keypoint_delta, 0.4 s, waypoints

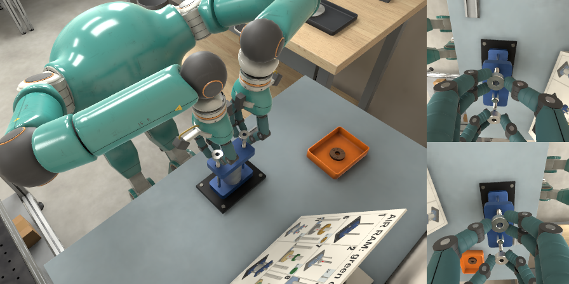R -15 584 418, 6 100 7, -66 -1 75, 16, tips 0 -16 145, 12 17 146, -12 17 146. L 47 586 473, -8 100 -5, 66 2 -75, 16, tips 0 16 145, 12 -16 146, -12 -17 146. Base. Camera 749, -3 79 61, 100 4 0

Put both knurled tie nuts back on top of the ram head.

R501508499490499511509499489t500509496i500493498m500492497 L501507498489500513509500491t500491496i500508497m500507498 B500500500
